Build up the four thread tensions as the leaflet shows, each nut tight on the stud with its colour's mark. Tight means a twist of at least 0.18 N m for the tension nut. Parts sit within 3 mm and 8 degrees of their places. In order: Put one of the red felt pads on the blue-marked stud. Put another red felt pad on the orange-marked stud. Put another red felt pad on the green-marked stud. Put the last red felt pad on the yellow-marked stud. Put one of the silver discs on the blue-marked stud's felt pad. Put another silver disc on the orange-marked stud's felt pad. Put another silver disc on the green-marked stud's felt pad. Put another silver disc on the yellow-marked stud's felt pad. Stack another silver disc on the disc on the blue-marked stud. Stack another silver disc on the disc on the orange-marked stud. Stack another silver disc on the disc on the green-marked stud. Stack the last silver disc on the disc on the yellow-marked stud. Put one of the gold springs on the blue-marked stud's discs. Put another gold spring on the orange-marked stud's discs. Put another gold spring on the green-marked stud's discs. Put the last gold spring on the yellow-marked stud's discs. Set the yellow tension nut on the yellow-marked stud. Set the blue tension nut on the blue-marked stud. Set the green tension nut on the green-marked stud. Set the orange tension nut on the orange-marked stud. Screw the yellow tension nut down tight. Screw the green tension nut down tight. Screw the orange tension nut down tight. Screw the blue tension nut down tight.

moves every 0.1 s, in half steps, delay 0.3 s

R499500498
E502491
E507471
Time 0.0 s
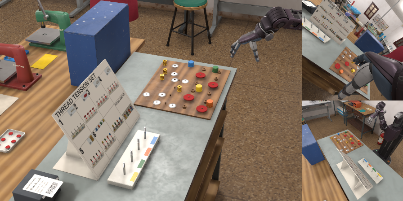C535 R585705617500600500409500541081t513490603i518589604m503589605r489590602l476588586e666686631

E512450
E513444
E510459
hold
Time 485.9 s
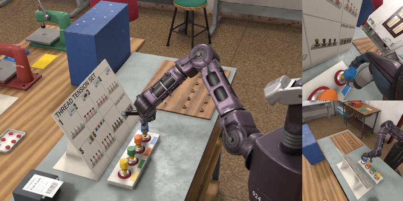C535 R485763583500600500505500600029t510518604i520559605m506559605r492534548l482534543e539679566

R501498497500460500500r500500502l500500501
R502498499500424500500r499501503l500500503
R503498498500406500500e552472500
R503498498500402500500
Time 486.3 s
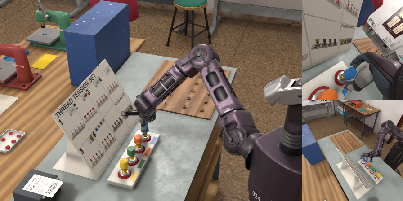C535 R485763582500600500503500600046t512510604i520568605m506568605r492533552l482533547e539679566

R501498497500400500500
R499500498500400500500
R499500498498400501500
R499498498498402501500
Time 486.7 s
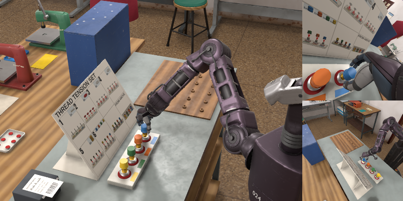C535 R486763583501600500444500583045t512510604i520568605m506568605r491534555l482533550e549673566

R499496498501402502500e458494486
R499498498500400500500
R502500499500400500500
R501502497499402498500
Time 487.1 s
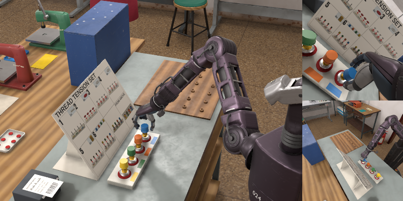C535 R485763583500600500403500523045t512510604i520568605m506568605r491534555l482533550e550670563

R501500497499402498500
R500500496499402498500
R500500496498402501500
R500500496499408498500
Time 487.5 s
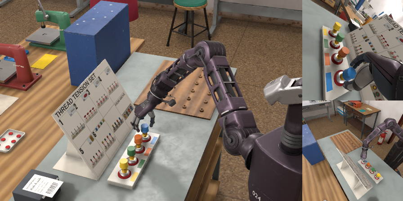C535 R485763583500600501417501444045t512510604i520568605m506568605r491534555l482533550e539677565

R500498496499444498500
R502498496499480498500
R502498496
Rt500507500i500494500m500494500
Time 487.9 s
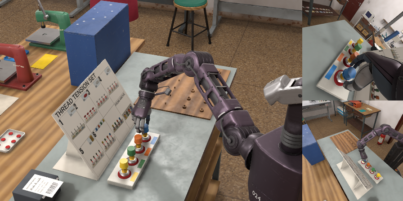C535 R485763583500600500466500406045t512510604i520568605m506568605r491534555l482533550e532686567

Rt500513500i500488500m500488500
Ri500488500m500488500
Ri500496500m500496500
Rt501507498i500498499m499499499r500500499
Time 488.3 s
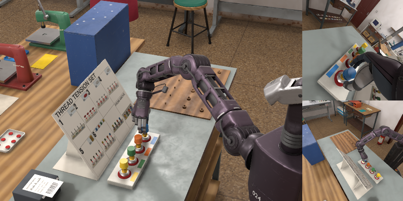C535 R486763583500600500474500403042t512512604i520566605m506567605r491534555l482533550e531687567

Rt502519494i499492497m499493496r500500498l501500498
Rt504529488i498486495m499487494
Rt503528489r500500498
R500498496501506502500t503529488i498485495m500487495r500500498l501500498
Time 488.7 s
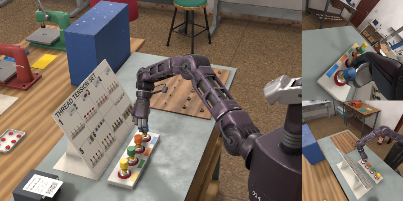C535 R485763583501600500474500403024t512521604i520558605m505558605r491534555l482533550e531687567

R498498494501540502500r500500498
R498498494500578500500r500500498l500500498
R500498496500598500500t504529488r500500498l500500498
R498498497500602500500
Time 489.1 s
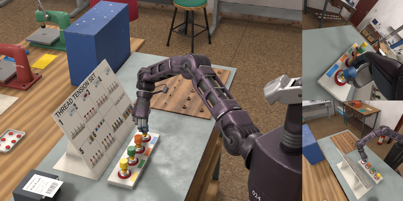C535 R485763583500600500469500405022t512522604i520557604m505556604r491534552l483533547e531687567

R498498497500600500500i497486496r500500498l500500498
R498498497500602500500
R498498497500602500500
R498498497501602502500t508530487r500501498l500501499
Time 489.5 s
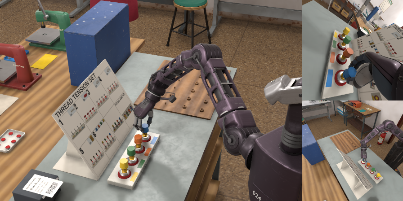C535 R486763583500600500411500454021t510522604i520556604m505556604r492534550l482533545e542674564

R497498499501602502500
R499498498500596500500e537516517
R499498498500560500500
Rt512530487m499487495r500501499l500501500
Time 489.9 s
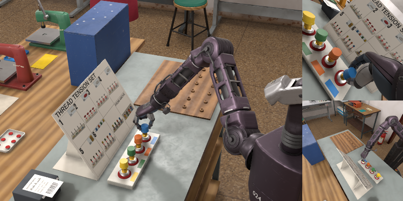C535 R486763583500600500402500518021t508522604i520555605m505556604r492534548l482534543e548670563

hold
hold
R499498498500540500500t514530488r500501500
R500498500500574500500
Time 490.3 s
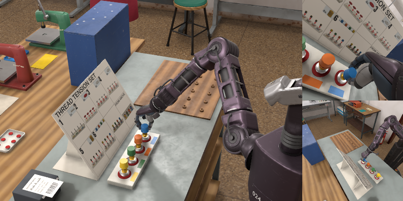C535 R486763582500600500414500551020t506522603i520555605m505556604r492535547l482535543e554672566

R499498498502556499500t515530487
R501498497502524499500
hold
Rt517529488
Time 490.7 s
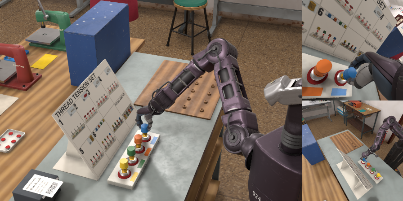C535 R486763583499600500433500575020t506523603i520555605m505556604r492536547l482535543e553674567

R499498498500504500500
R499498498500516500500
R501498497500528500500
R501498497500524500500t518529487
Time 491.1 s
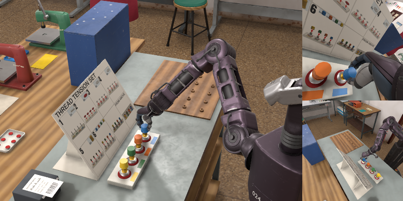C535 R486763583500600500437500577020t507523603i520555605m505556604r492536547l482535543e552675567

hold
hold
hold
R498498497
